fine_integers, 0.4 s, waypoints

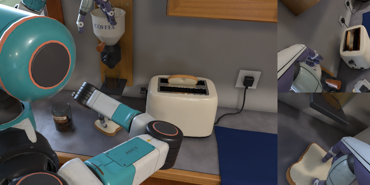R 386 244 23, 0 0 -100, 97 26 0, 21, tips 16 20 122, 15 76 123, 6 36 87, -8 32 78, -18 32 70. L 373 255 424, 0 0 -100, -100 0 0, 93, tips 15 10 122, 21 -103 119, 4 -105 123, -13 -106 119, -28 -102 98. Camera 44 -431 690, 48 67 -57, 82 -57 1
38596,24408,2327,19164,24891,-24,2125,1567,1962,12211,1530,7568,12282,614,3607,8717,-833,3151,7795,-1840,3180,7041,37259,25482,42418,22211,-22211,2,9310,1497,975,12201,2127,-10341,11905,398,-10493,12290,-1256,-10561,11937,-2838,-10151,9842

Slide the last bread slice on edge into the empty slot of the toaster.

38168,18477,2257,17474,26101,-11,2236,1455,1853,12213,1512,7572,12279,611,3603,8721,-834,3147,7767,-1809,3199,7083,37310,25441,42394,22211,-22214,-6,9310,1497,975,12201,2127,-10341,11905,399,-10493,12290,-1256,-10561,11937,-2838,-10150,9842
